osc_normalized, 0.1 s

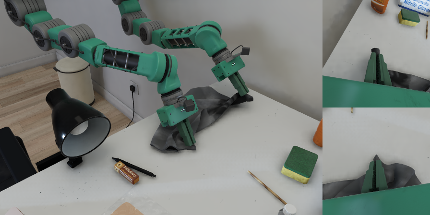R 812 -107 745, 56 0 -83, 4 -100 3, 4. L 797 170 795, 74 5 -67, 7 -100 0, 5. Base. Camera 1179 -544 1290, -61 53 -58, 65 76 0

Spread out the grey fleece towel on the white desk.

[0.000, 0.000, 0.000, 0.000, 0.000, 0.000, 0.91, 0.000, 0.000, 0.000, 0.000, 0.000, 0.000, 0.87, 0.000, 0.000, 0.000]
